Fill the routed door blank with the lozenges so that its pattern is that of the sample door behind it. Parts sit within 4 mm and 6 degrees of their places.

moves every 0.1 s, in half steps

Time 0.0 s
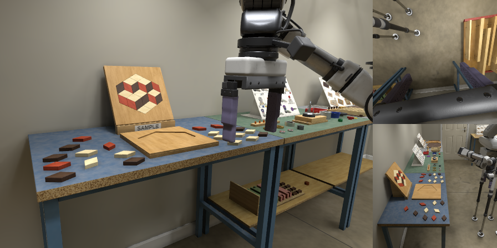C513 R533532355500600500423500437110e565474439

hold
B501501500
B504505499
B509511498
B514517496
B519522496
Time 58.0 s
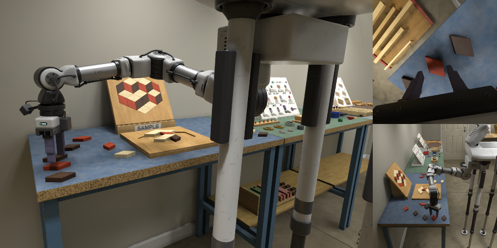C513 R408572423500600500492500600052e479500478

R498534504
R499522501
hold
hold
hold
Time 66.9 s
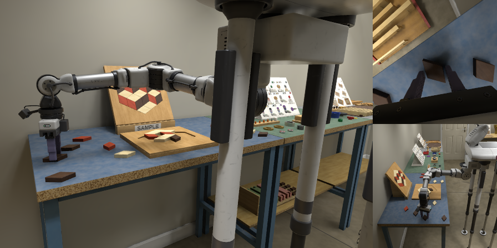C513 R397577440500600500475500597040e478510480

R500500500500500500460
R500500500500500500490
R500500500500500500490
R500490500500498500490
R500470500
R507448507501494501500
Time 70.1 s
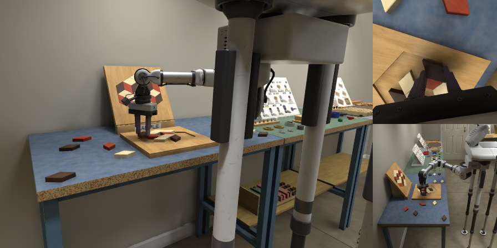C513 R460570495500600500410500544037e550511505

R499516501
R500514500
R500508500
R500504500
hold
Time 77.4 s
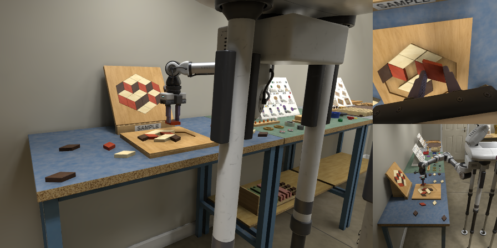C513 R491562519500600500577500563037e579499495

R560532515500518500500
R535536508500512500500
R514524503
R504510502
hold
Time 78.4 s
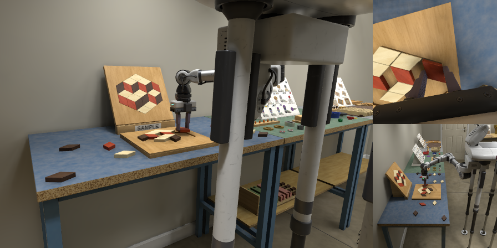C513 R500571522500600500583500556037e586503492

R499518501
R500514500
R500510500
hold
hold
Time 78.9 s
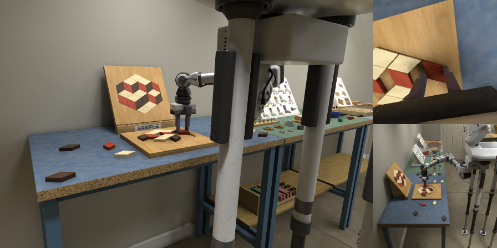C513 R500573522499600500583501556037e586504493

R501500501501500499500
hold
R500500500500500500514
R500500500500500500506
hold
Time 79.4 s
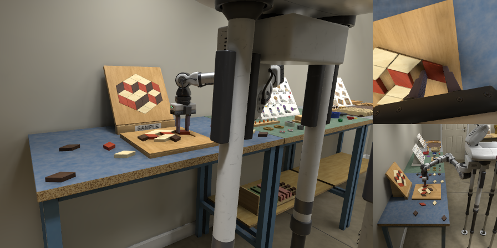C513 R500573522500600500583500556038e586504493

hold
hold
hold
R500488500
R500470500
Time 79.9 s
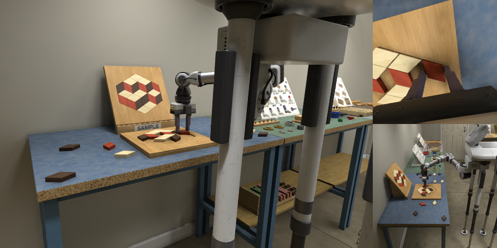C513 R500572522500600500583500556043e585504493

R517456506500508500509
R545450513500520500500
R576458523500530500500e554484461
R597474528500536500500e561492454
R606490533500538500500e561498452
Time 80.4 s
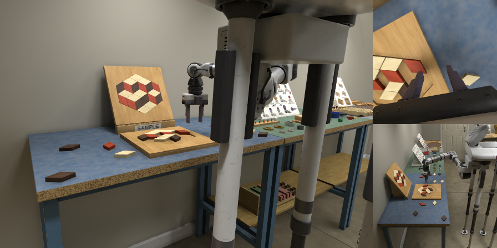C513 R516562526500600500593500536052e594499486

R609498533499538499500
R609500533500538500500
R609500533500538500500
R609500533500538500500
R609500533499536499500
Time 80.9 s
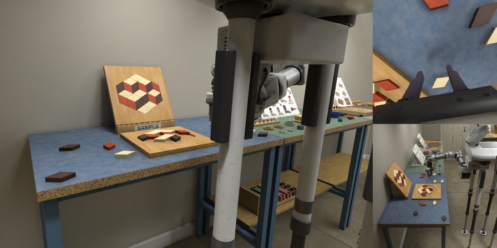C513 R543562535500600500600500504052e608499473

R609500533500536500500
R609500533500538500500
R609502533500538500500
R609504533500538497500
R602512531501536499500
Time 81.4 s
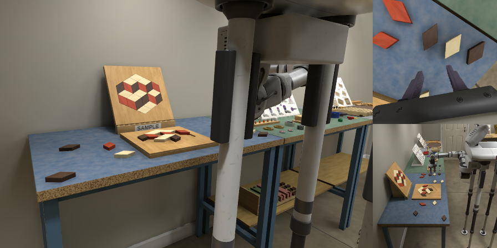C513 R571563543500600500596500471052e615500464

R594522528501534499500
R573534523500528500500
R546538515500520500500
R520532506500510500500
R507518502
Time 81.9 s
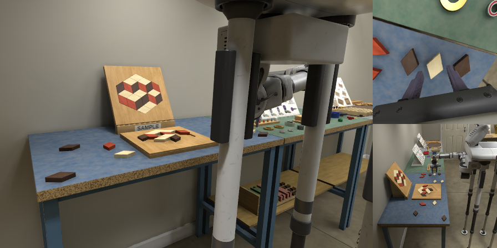C513 R584571547499600500589500454052e617504463

hold
hold
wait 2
R500516500
R500532500500500500495
R500534500
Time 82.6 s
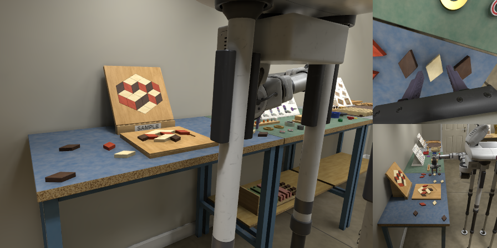C513 R585574547500600500589500455052e617506463

R500522500
hold
hold
hold
R500500500500500500460
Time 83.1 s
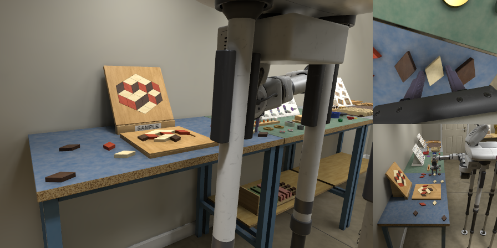C513 R584576547500600500589500455047e617507463

R500500500500500500460
R500500500500500500490
R500500500500500500490
R500490500500500500490
R500472500
R489448497
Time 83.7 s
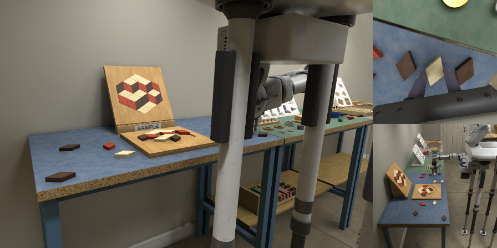C513 R585574547500600500589500455037e617506463

R469430487e496470496
R442432475
R414452463
R397476456
R390492455
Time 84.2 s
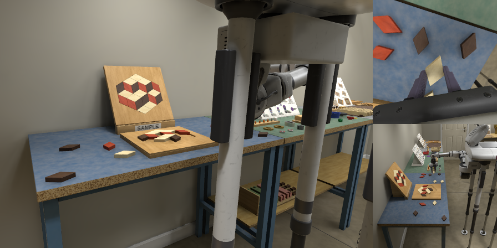C513 R569561540500600500589500454037e615498462

R389498453500498500500
R389500453
R389500453
R390500455
R390500455
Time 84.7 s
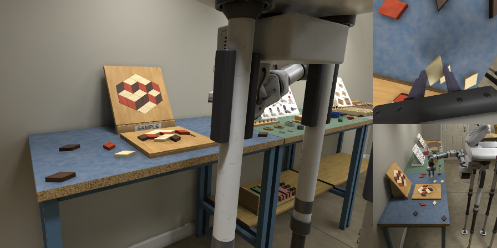C513 R541561528500600501589500455037e609494469

R389500453
R389500453e450494549
R389502453
R393508455499498501500
R401518458
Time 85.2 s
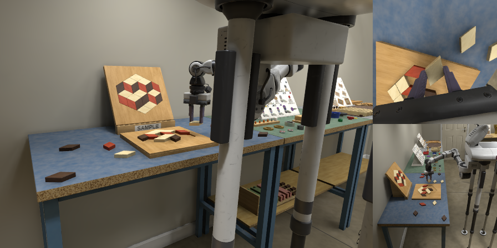C513 R513561517500600500590500456037e595491482

R421528467
R450536478
R475532490
R492518497
hold
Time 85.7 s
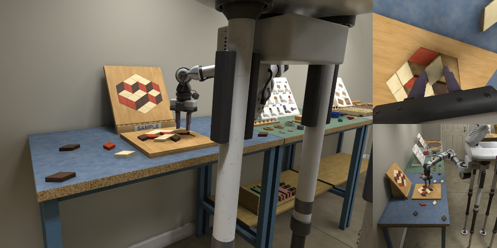C513 R501568512500600500590500456037e587493489

hold
hold
R501506501
R501512501
R500518500
R500518500
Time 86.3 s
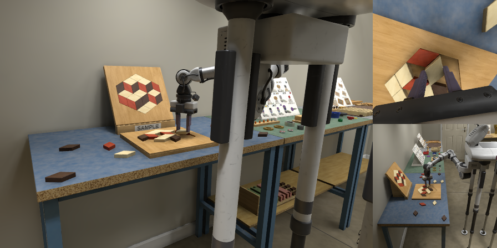C513 R501570512500600500590500456037e587494489

R500518500
R500514500
R500508500
hold
hold
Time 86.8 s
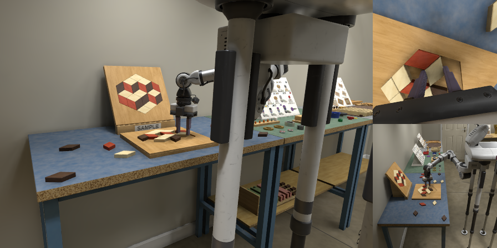C513 R501573512500600500590500456037e587495490

R500502500500500500514
R500502500500500500506
hold
hold
hold
hold
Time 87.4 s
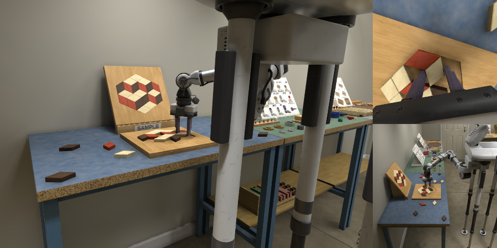C513 R501573512500600500590500456043e587495490

hold
hold
R500488500
R500470500
R512454513500498500509
R534448537500494500500
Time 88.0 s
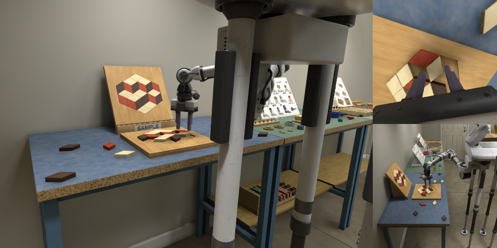C513 R502567513500600500590500457043e587493488

R557456562500490500500
R572474578500488500500
R579490585500488500500
R581498588500488500500
R583500590501488499500
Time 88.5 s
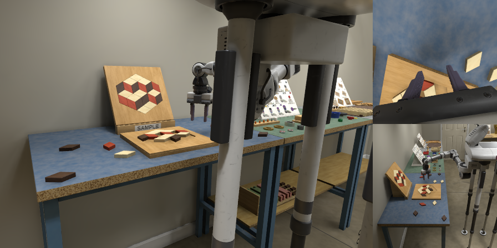C513 R521562534499600500594501466052e595494483

R583502590501488499500
R583502587501490499500
R583500587500490500500
R581500588500488500500
R580500590501488499500
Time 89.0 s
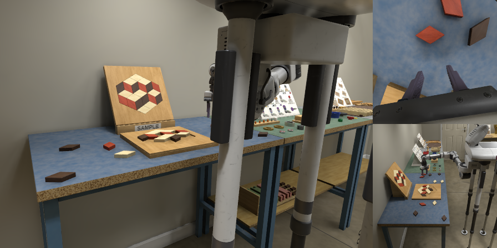C513 R542562556499600499597500476052e597499484

R581502588501488499500
R581502588501488499500
R577510584501488499500
R570520579501490499500
R554534562503492500500
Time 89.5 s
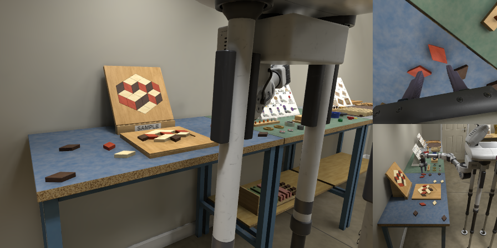C513 R562565577500600499599500485052e590505490

R534542540503494500500
R515536519501496499500
R505518509
hold
hold
hold
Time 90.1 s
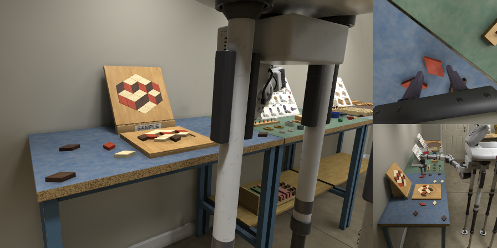C513 R565571580500600500599500488052e587510493

R500516500
R500532500500500500495
R500534500
R499522501
hold
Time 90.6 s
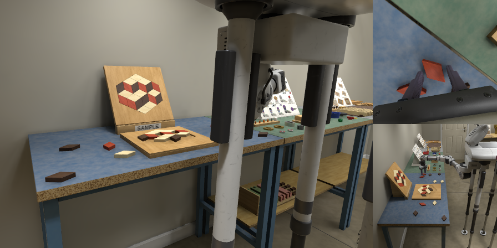C513 R565576580500600500599500488050e588512493

hold
hold
R500500500500500500460
R500500500500500500460
R500500500500500500490
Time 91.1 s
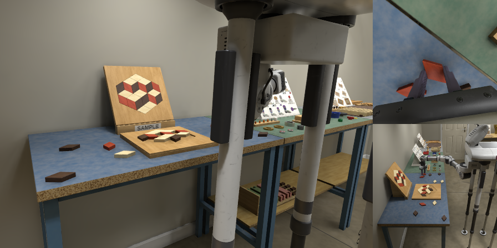C513 R565576580500600500599500488037e588513493

R500500500500500500490
R500490500500500500490
R500472500
R492448491500496500500
R477428472500490500500
R458430449500484500500
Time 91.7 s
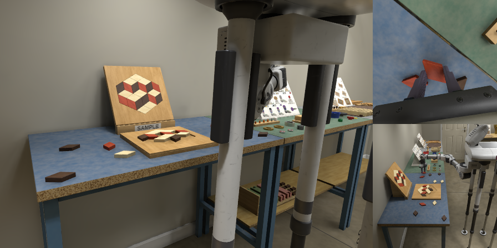C513 R563567578500600500600500491037e589507492

R439452425500482500500
R426476414499482501500e540480466
R420492408499482501500
R419500406499482501500
R420502405499482501500
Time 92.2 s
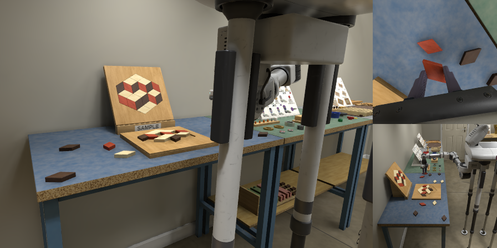C513 R545561558500600501600500507037e598501484

R420500405497482500500
R419500406497482500500
R419500406499482501500
R420502405499482501500
R420502405499482501500
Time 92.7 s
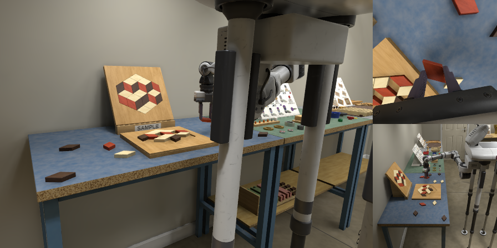C513 R525561534500600500597500522037e599497481

R419500406500482500500
R419500406500482500500
R419500406499482501500
R420500408499482501500
R420500408499482501500e453498532
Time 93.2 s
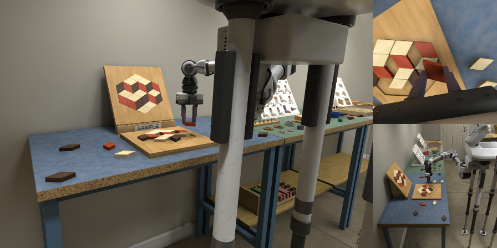C513 R505561510500600500593500537037e592494486

R422502406500480500500e445496535
R422502406500480500500
R423508411499482501500
R427518415499484501500
R443530433499486501500
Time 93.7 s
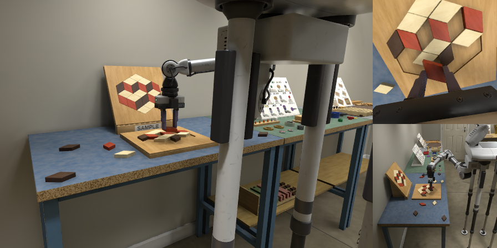C513 R486562487500600500586500552037e575492495

R462536456500490500500
R482532478
hold
R499504499
hold
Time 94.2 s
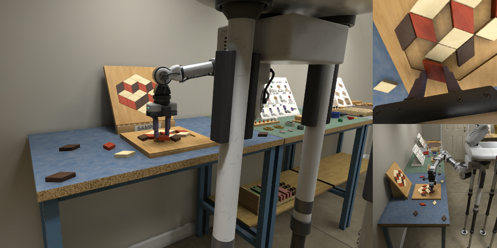C513 R480568481500600500583500555037e568493498

hold
R499506501
R499514501
R499518501
R500518500
